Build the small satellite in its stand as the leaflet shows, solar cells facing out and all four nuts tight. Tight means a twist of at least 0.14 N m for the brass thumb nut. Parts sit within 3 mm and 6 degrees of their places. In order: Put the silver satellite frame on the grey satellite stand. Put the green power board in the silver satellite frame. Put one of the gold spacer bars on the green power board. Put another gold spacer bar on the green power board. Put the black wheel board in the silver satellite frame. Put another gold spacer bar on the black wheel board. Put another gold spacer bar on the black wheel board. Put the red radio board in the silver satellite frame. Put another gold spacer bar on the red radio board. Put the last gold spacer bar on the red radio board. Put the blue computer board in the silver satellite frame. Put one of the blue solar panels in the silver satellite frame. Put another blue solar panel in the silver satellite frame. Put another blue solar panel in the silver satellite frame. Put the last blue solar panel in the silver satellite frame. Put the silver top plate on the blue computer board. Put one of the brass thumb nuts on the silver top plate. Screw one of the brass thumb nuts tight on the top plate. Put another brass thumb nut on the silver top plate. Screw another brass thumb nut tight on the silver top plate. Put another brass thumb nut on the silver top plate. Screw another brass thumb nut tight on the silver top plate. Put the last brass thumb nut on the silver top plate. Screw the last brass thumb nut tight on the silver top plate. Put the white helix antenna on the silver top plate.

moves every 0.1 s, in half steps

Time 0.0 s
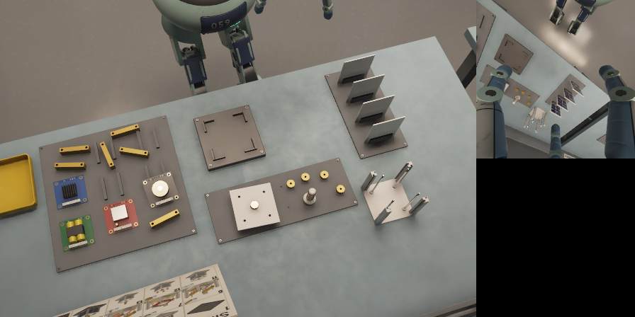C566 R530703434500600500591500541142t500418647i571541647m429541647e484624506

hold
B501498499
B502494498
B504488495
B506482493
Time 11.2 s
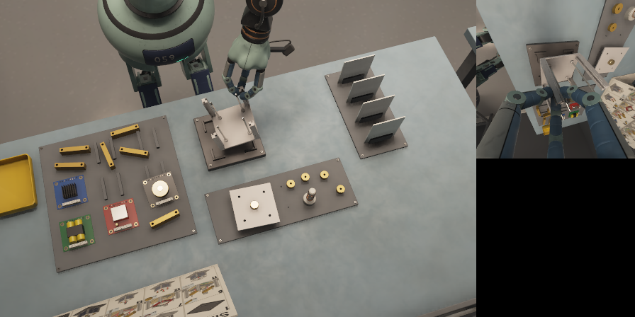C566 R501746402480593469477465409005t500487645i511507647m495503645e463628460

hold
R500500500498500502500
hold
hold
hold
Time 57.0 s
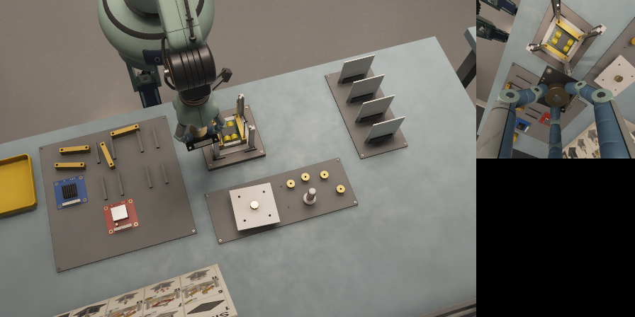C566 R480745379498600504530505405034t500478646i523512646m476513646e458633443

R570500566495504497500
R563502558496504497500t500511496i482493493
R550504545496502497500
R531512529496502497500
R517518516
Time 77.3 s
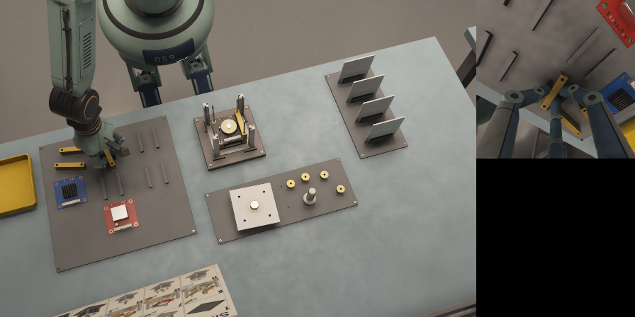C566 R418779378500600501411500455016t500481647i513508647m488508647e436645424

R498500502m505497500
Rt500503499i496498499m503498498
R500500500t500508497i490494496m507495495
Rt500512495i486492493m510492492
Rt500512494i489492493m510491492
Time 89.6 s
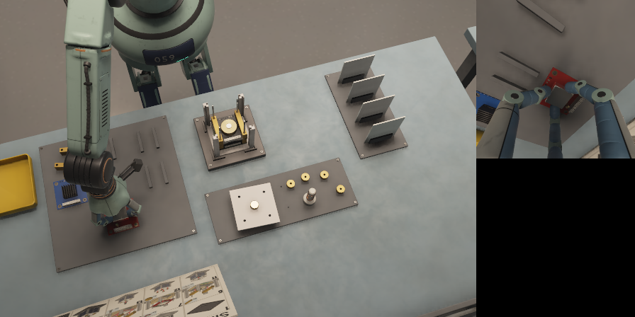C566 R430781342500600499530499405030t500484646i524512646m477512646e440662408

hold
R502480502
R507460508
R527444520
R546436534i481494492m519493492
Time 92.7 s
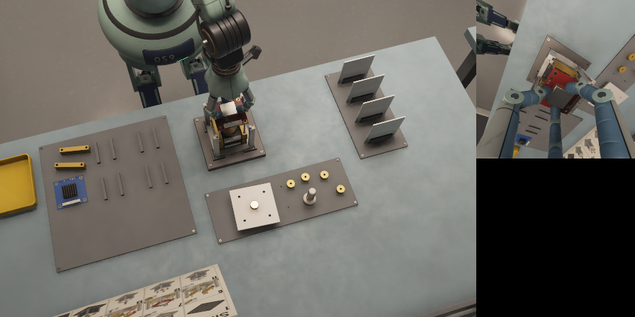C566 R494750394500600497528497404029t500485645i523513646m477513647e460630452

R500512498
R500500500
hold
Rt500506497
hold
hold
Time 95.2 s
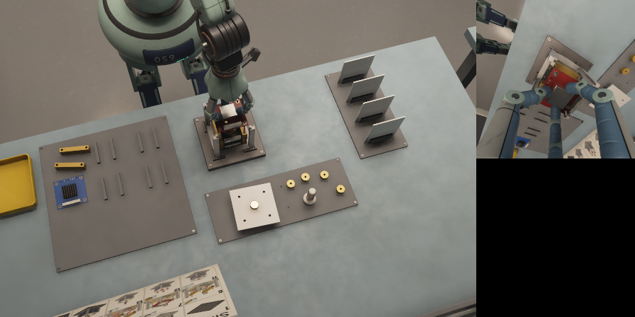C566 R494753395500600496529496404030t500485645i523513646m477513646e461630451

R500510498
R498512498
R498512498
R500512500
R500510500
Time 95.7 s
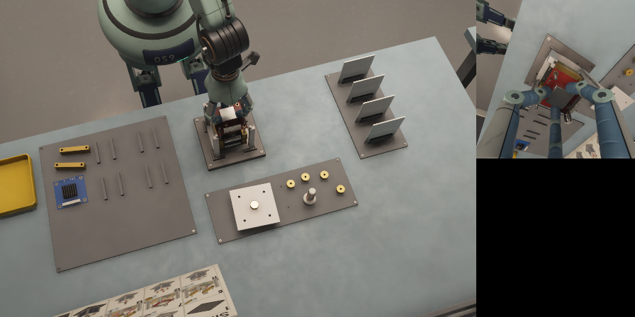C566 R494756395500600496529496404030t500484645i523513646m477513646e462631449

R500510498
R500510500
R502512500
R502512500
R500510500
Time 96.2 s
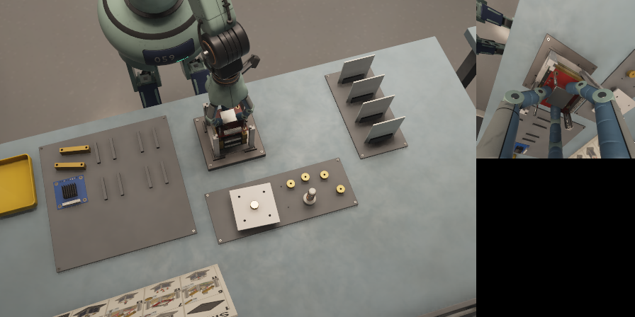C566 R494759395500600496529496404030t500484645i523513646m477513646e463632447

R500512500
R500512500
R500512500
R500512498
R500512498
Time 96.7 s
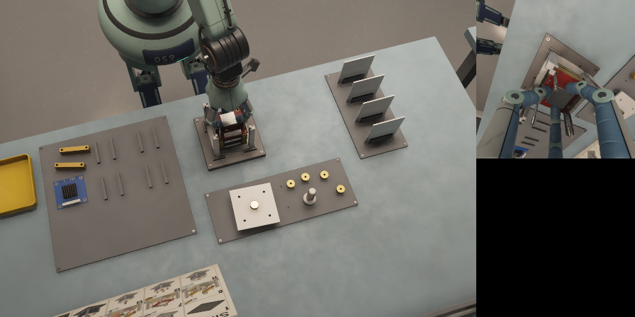C566 R494763394500600496529496404030t500484645i523513646m477513646e464633445

R500512500
R500512500
R502510498
R502506498
hold
hold
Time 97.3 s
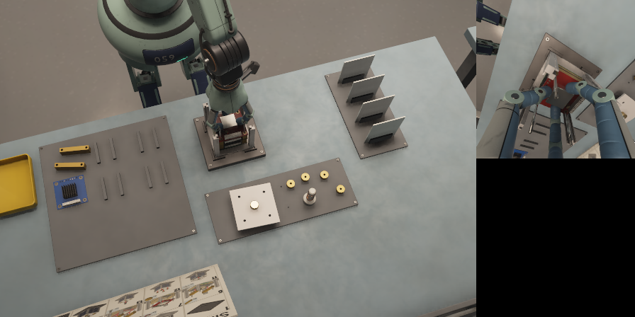C566 R494765395500600496529496404030t500484645i523513646m477513646e465635443

R500500500
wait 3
Rt500502499i488496496m513496495
Rt500501500i498500500m502499500
R500502498t500498500i501501500m499501500
Rt500496500i503502500m497502500
Rt500488500i506504500m494505500
Rt500485501i507505500m494505500
Rt500485501i507505500m494505500
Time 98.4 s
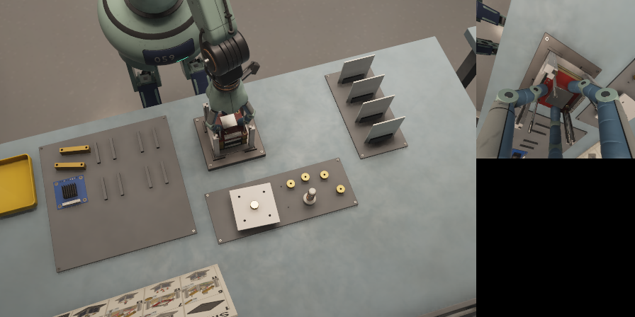C566 R494765394500600496529496404044t500475645i529516646m472516647e465634443

Rt500489501i506504500
Rt500498501i504504501m498501500
R500500500t500503500
Ri502502501
Rt500502500m503498500
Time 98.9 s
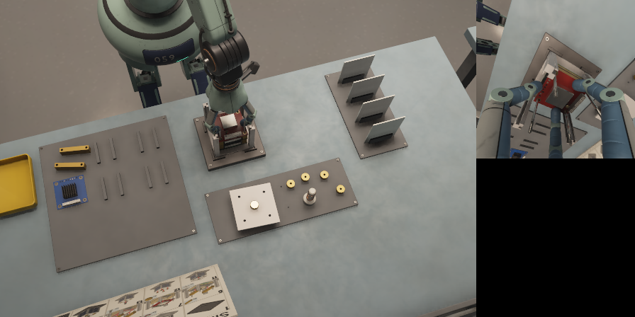C566 R494765394500600496529496404055t500468646i533519646m469518647e465634444

Ri501501500m504497500
hold
Ri500500501
R500492500
R498474500i499499501
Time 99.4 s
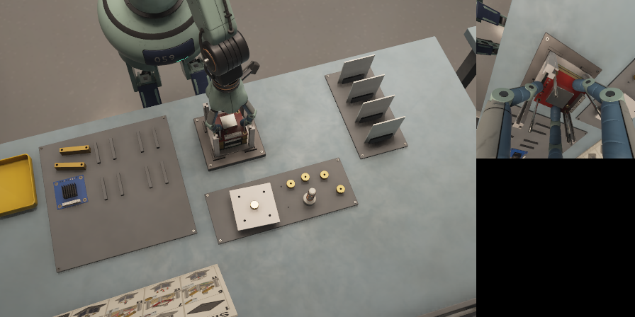C566 R494764394500600496529496404051t500469647i533520647m473515646e465634444

R498452502i497498500
R496432501i494496499
R488426500
R468436495502502500500
R442460492502504500500
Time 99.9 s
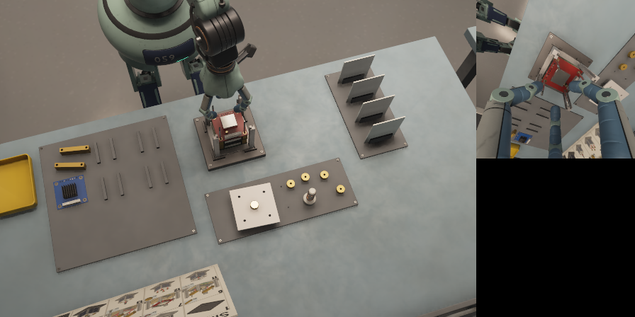C566 R490748394500600496528496404047t500469647i528516646m473515646e458629455

R415484486502506500500
R395506482502506500500
R383520482502506500500
R377528481502506502500
R377536481502506502500
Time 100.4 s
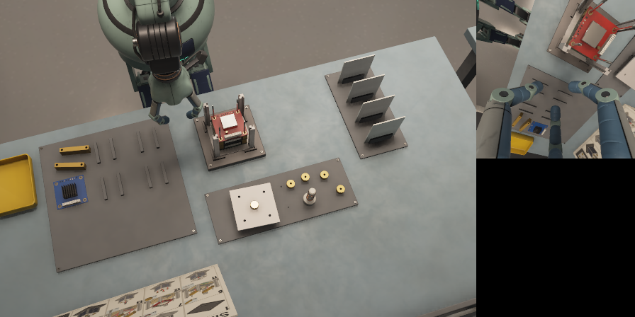C566 R462749390501600498523498403047t500469647i527516646m473515646e452628455

R384542480502506502500
R386546480502508502500
R384548480500508502500
R383548482500506502500
R383544482501506504500
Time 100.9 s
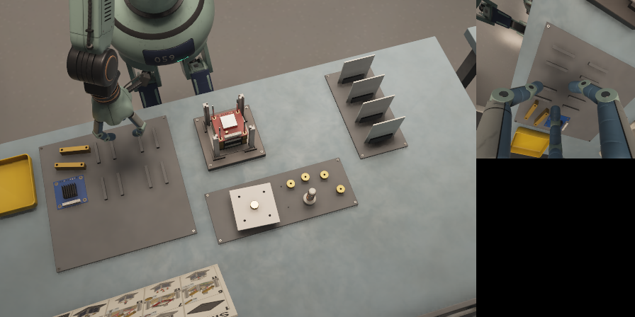C566 R430761385502600499517499401047t500469647i527516646m473515646e443633442

R386542480501506504500
R393542482500506502500
R409538485500506502500
R429530489
R449522491502502502500
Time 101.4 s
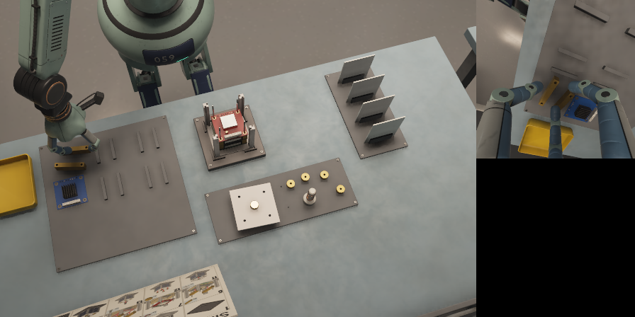C566 R403771381501600500512500401047t500469647i527516646m473515646e430642430

R468514495502502502500
R486508497500502502500
hold
hold
R500504500t500504500i497498500m503499500
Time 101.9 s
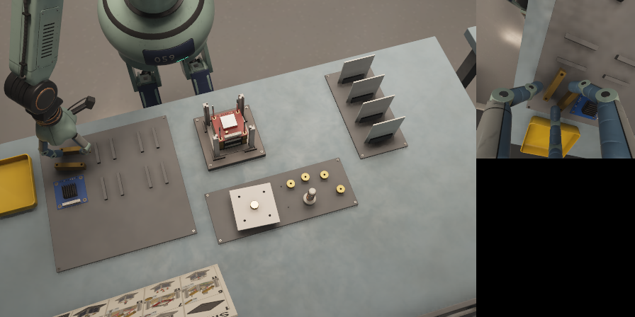C566 R399773381500600500511500401047t500469647i527516646m473515646e428643428

R500510502t500505500i496498500m504498500
R500518502t500505500i496498500m504498500
R500524500t500505500i496498500m504498500
R500528500500500502500t500504500i496498500m504498500
R500526502t500501500i499499500m501499500
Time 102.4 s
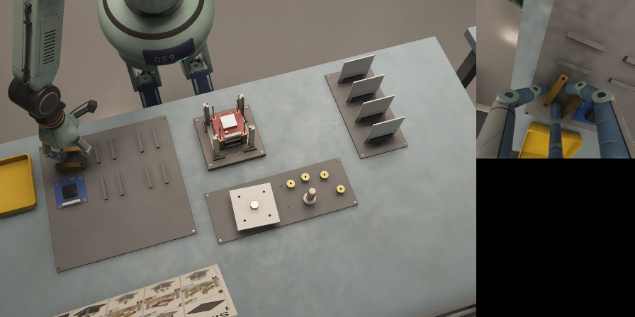C566 R399778381500600500511500401034t500476647i522513646m478513646e426646425

R500516500t500505498i494497498m506497498
Rt500501500i498499500m502499500
Rt500504499i495497498m505497498
Rt500508497i490494496m510494496
Rt500503501i498498501m503499501
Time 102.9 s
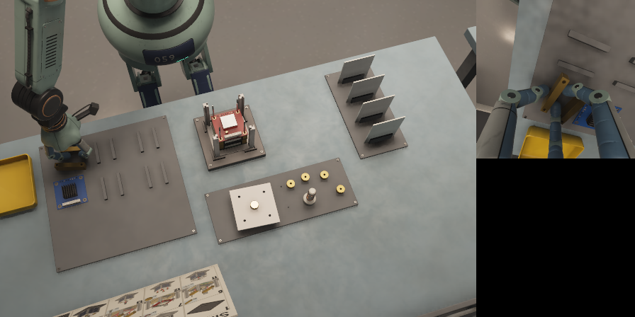C566 R399780381499600500511500401021t500481645i516509644m484509644e426647424

Rt500502501i500500502m500500502
Rt500496502i501500503m494503503
Ri498498501
Ri496497500
Ri495497500
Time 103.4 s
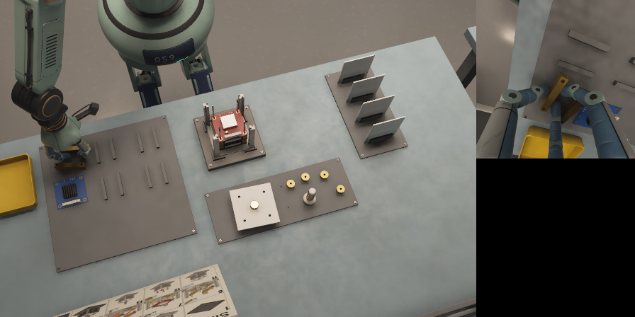C566 R399780381499600500511500401023t500479647i514508647m481511647e426647424

Ri495497500
Ri495497500
Ri495497500
Ri495497500
Rt500502499i498499499m502499499
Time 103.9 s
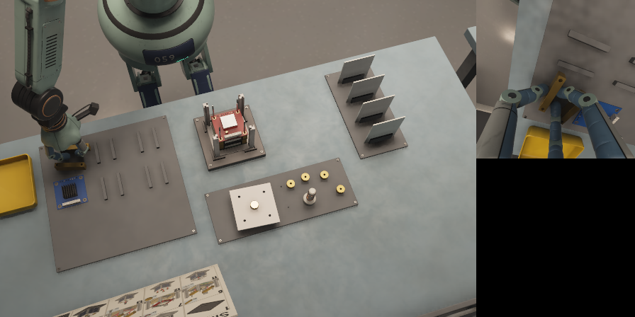C566 R399780381499600500511500401019t500478647i507505648m481511647e426647424

Rt500507498i494496496m507496497
Rt500511495i490493492m512493494
R500500498t500512495i488492491m513492493
Ri490491492m509495495
Ri490491493m506496497
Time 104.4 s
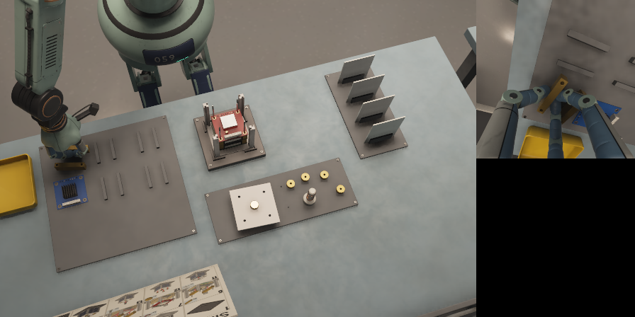C566 R399780381499600500511500401007t500482646i503505645m490506642e426647424

hold
hold
R506478501500502500500
R516456501500506500500
R544440503500516498500
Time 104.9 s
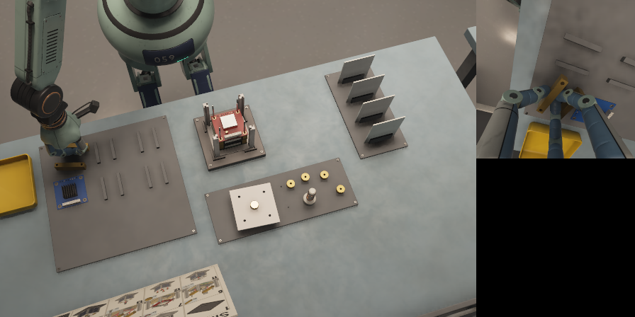C566 R400776381499600500509500400007t500482646i503505645m490505643e428644427

R573436505500528498500
R598440510501538496500
R611450517501544496500
R617456518503546496500
R621456517503548495500
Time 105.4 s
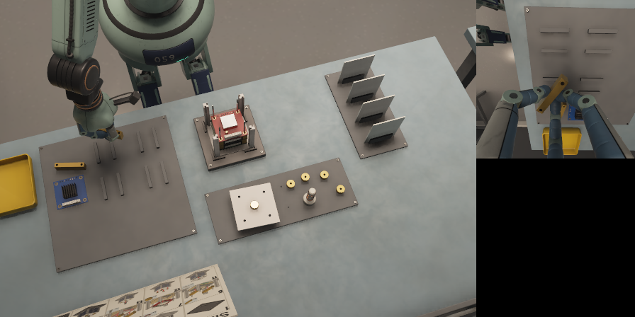C566 R427761384501600500473501404007t500482646i502505645m490505643e442634440

R621456515503548495500
R621456517503548495500i492490493
R619458517503548495500
R619460517505548495500
R623464517505548495500
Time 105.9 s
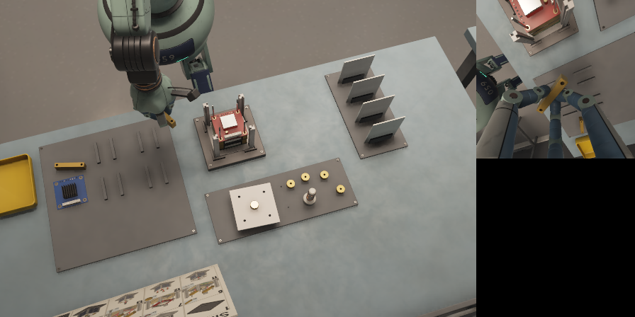C566 R460749388504600501433504426007t500482646i503505645m490505643e451629452

R625472518505546495500
R629482517505548495500
R623494515505546497500
R610502513505542497500
R588506510503534495500
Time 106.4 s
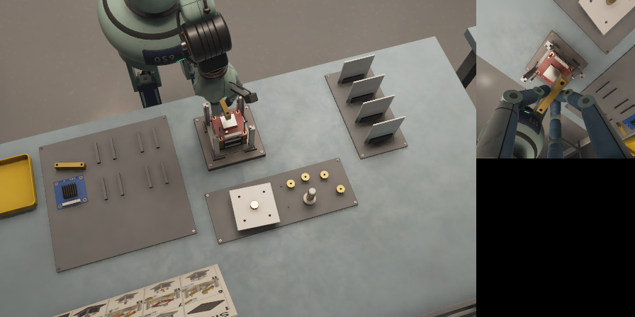C566 R493745392507600503409507460007t500482646i502505645m490505643e458629452

R560514508503524496500
R536520505503516496500
R518514502
hold
hold
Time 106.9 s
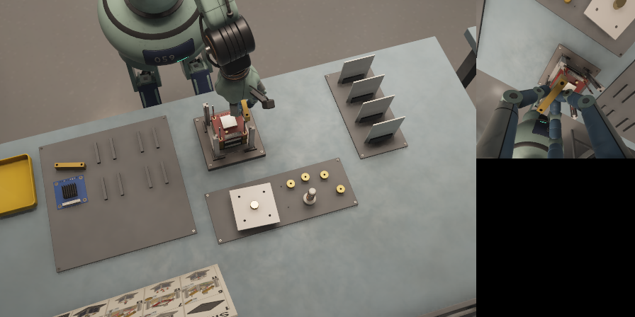C566 R502748393509600503404510473007t500482646i502505645m490505643e462631450

hold
hold
R494502499498496502500
R490502498498490502500
R488502498498490502500
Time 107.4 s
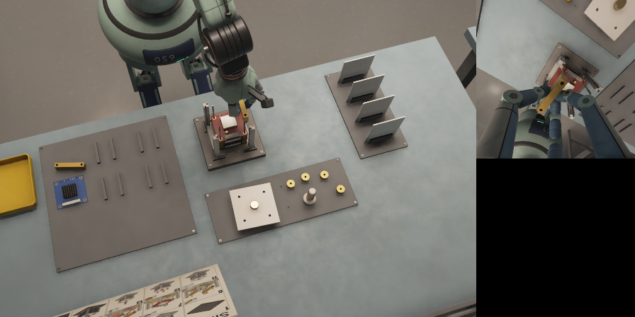C566 R501748393509600503406509468007t500482646i502505645m490505643e461631450

R492504498500494502500
R496508499
R498510500
R498510500
R498512502t500511495i493490493
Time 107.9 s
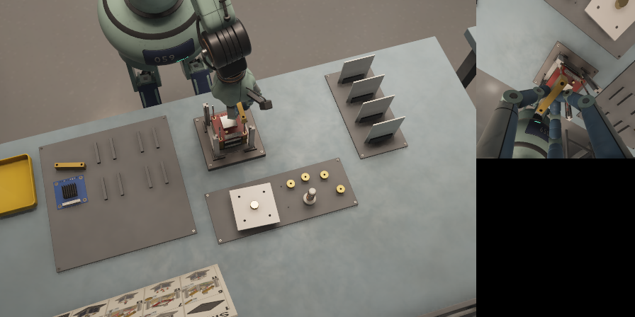C566 R500750393508600503406508467007t500482646i502505645m490505643e462631449

R498514502
R500498500
R500496502
hold
Ri494490495
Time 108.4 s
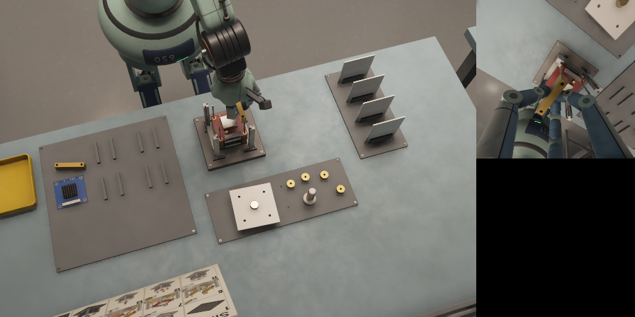C566 R499750393508600503406508467007t500482646i502505644m490505643e462631449

hold
hold
R500488500
R500480500
R500486502
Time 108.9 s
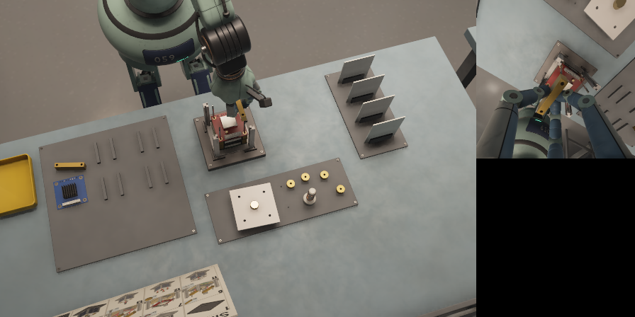C566 R499748393508600503406508467007t500482646i502505645m490505643e461631450

hold
hold
R500500498500500502500
R502502498497500505500
R506506499494502507500
R506506499492502507500
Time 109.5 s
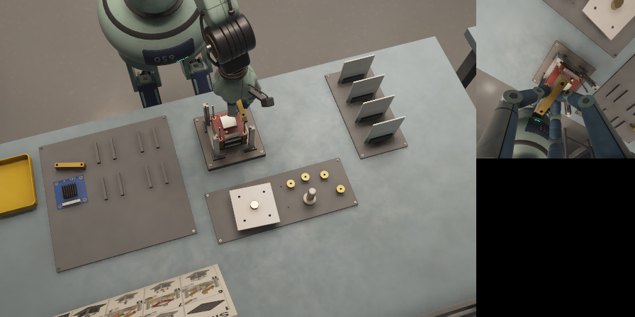C566 R500748393504600500406504467007t500482646i502505645m490505643e462631450

R502508498
R500510500
R500510500
R500510500
R498510500
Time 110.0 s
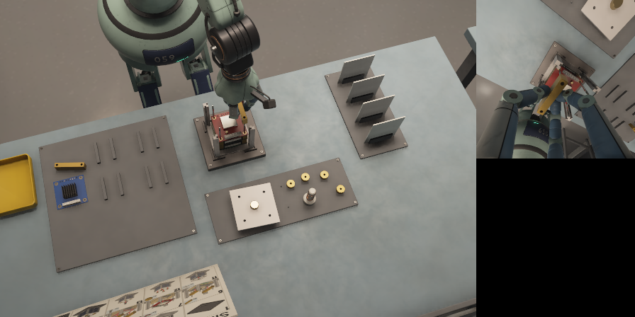C566 R500751393503600498406502467007t500482646i502505645m490505643e463631449

R498512500
R498512502
R498512502
R498510500
R500512500i495489495
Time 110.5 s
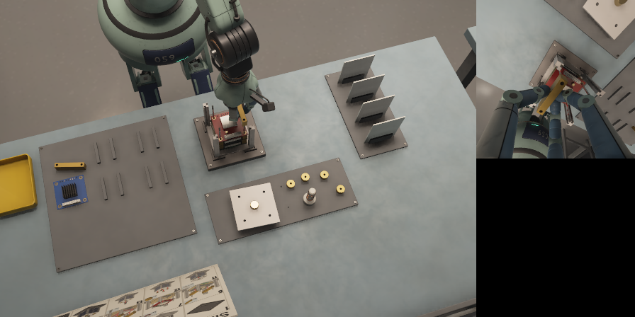C566 R500754393503600498406502467007t500482646i502504645m490505643e464632448

R500512498
R500512498
R500510498
R500510500
R502510500
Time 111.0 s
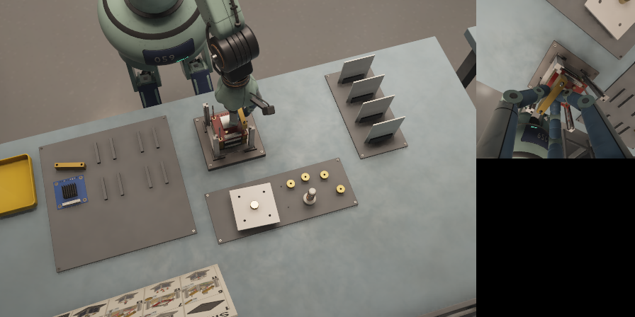C566 R500757393503600498406502467007t500481646i503504645m491505643e465633446

R502512500
R500512500
R500512500
R500510500
R500510498
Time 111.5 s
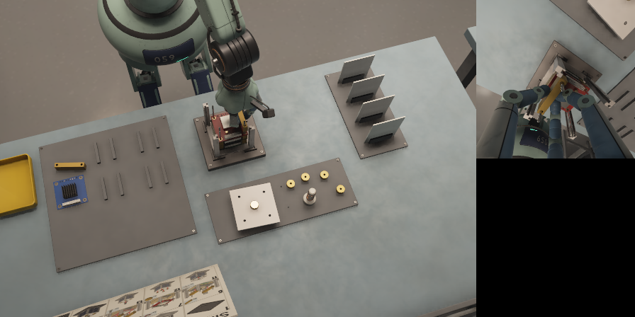C566 R500760393503600498406502467007t500482646i503504645m491505643e466635444

R500510498
hold
hold
Ri494492495
R500502500t500506498i498495498m503499499
Rt500499500i501500500m499500500
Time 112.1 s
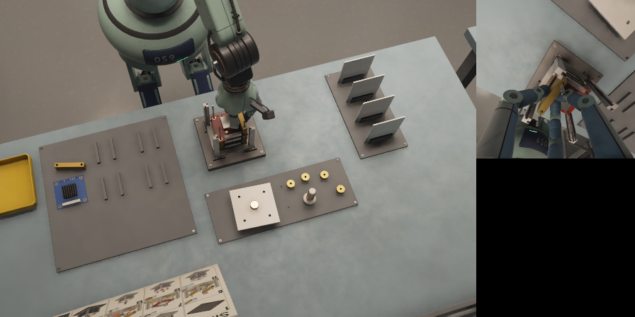C566 R500762393503600498406502467008t500481646i503505645m490505643e467635443

Rt500497500i502501500m498501500
Rt500496500i504502500m497502500
Rm499501500
hold
Rt500502500i510504501m498501501
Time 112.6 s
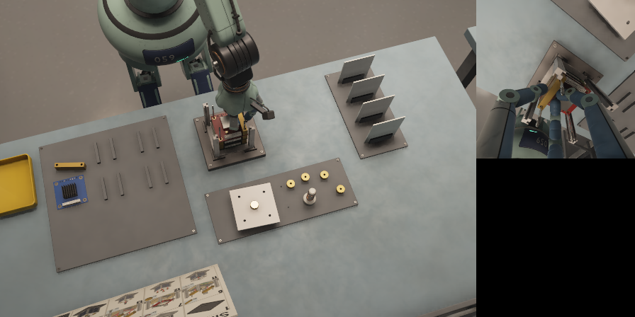C566 R500762392503600498406502467015t500477647i506507645m488507643e467635443

Rt500503500i509504501
R500500502i508504501
Ri506503501
hold
Ri502501500
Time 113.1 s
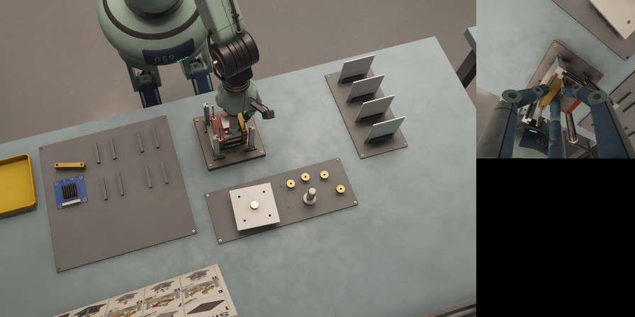C566 R500762393503600498406502467021t500480647i517511646m486508644e467635443

Ri499500500
hold
Ri499499500
R498486500
R498466500
R496446499
R492432498500498500500i501500501m498501502
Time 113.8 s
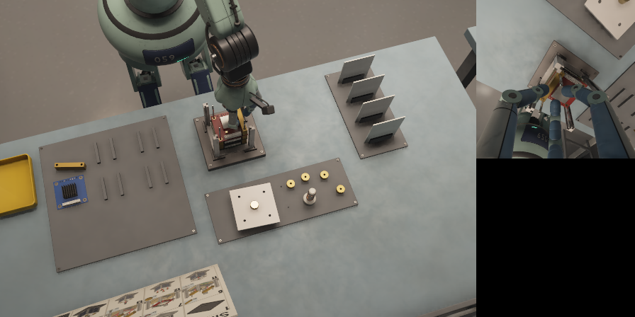C566 R500755393503600498406502467020t500480647i515511646m486508644e464633447

R473436494500490502500i502500500m497502502
R447450491500480502500t500499500i502500500m497502502
R416476482502470502500i502500500
R393498476502462502500m498501501
R381516471500458502500
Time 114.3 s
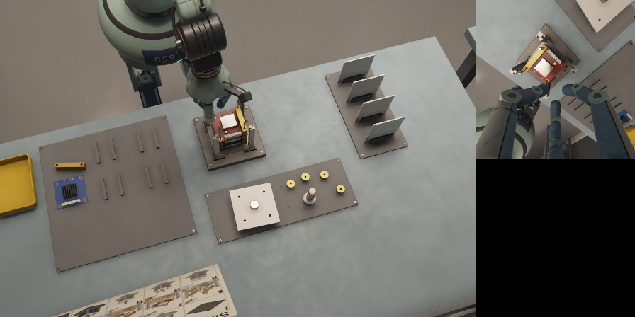C566 R482745389503600499415502447025t500479647i518510646m483510646e456629454

R378528468500456502500
R376534468499458504500
R376538468499458504500
R378542468499456504500
R377548470499456504500
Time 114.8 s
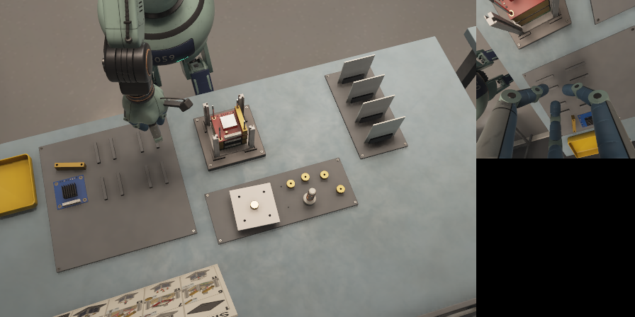C566 R449754381502600500443501418026t500479647i518511646m482510647e449632445

R379548473499458504500
R381544475499458504500
R379542473499458504500
R381542471500458502500
R395538472500462502500
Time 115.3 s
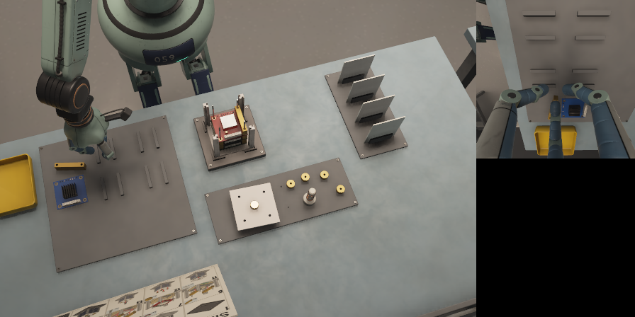C566 R416765374502600500480501402026t500479647i518510646m482510647e436640430

R410534473499468504500
R431530479499476504500
R448526487500482502500
R468516495500490502500
R488506500500496502500
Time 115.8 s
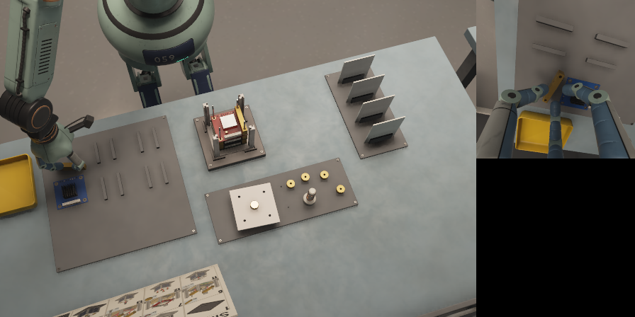C566 R398772370501600501501501400026t500479647i518510646m482510647e427648423

R498502500
hold
hold
hold
R498516500498500500500
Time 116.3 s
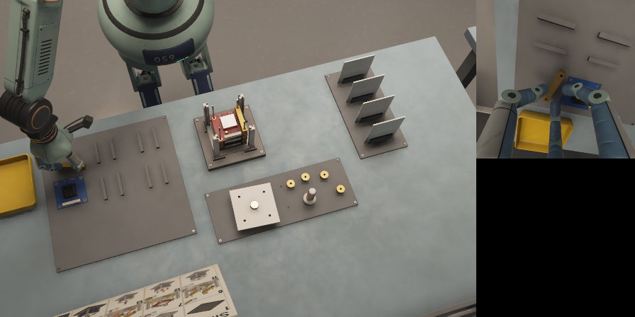C566 R398773370500600500501500400026t500479647i518510646m482510647e427648423

R494532499
R494534499
R496528499
R498514500
hold
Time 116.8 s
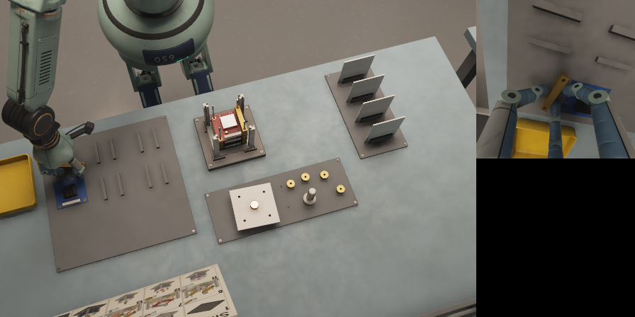C566 R397780370500600500501500400026t500479647i518510646m482510647e425652419

R500500500
hold
Rt500505500i496498500m504498500
hold
Rt500505500i496498500m505498500
Ri496497500m505497500
Rt500500499i496497500m500499500
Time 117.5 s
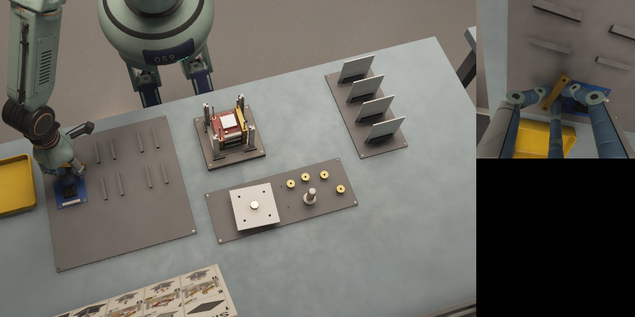C566 R397780370500600500501500400017t500483647i514509647m486509647e425652420

Ri496497500
R500500502i495497499m499500499
Ri495497500
R500498500t500503499i497497498m505497498
Rt500508497i493495495m510494495
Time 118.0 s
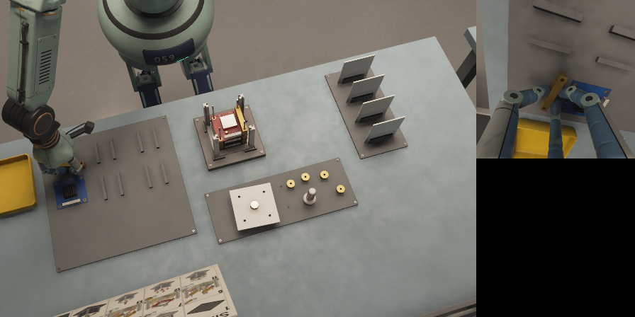C566 R397780370500600500501500400014t500481647i509507647m486508646e425651420

Rt500512495i489492492m514492493
R500498500m510493495
R504482503500498500500t500512495i493491495m505494497
R513462505500492502500t500511495i491492494m508494495
R535446509500480502500
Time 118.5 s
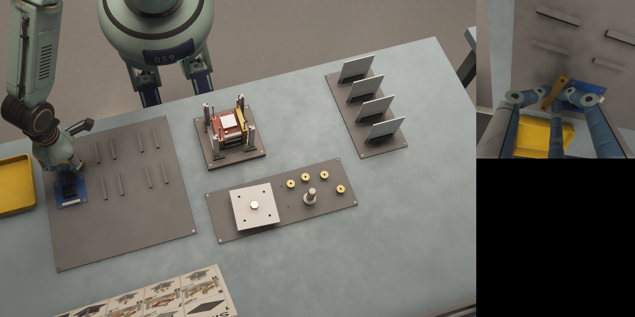C566 R398776370500600499504499400007t500483646i506506645m493506644e426649422

R560440515500466502500
R584446518500452502500
R600454521502440502500
R607458524504436503500
R609462527502436502500
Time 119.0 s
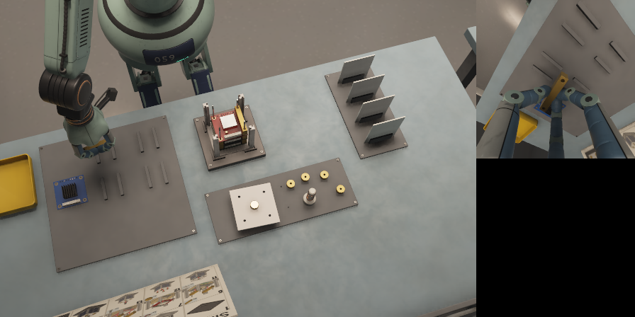C566 R421762375497600499549500413007t500483646i506506645m493506644e440637434

R613462528502434502500
R613462528504434503500
R614462524504436503500
R618462523504436503500
R617464524505436503500
